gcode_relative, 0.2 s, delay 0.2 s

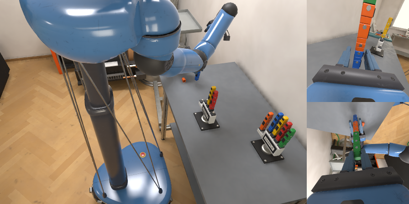R 495 281 1135, -18 41 -89, -90 -43 -2, 22. L 491 292 917, 43 -90 -2, -90 -43 -1, 42. Base. Camera -36 -731 1770, 15 68 -72, 98 -22 1

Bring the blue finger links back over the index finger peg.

T1 G91 G1 X0.0 Y0.0 Z0.0 A0.0 B0.0 C0.0 S0.0
T2 G91 G1 X0.3 Y0.0 Z0.2 A0.0 B0.0 C0.0 S34.2
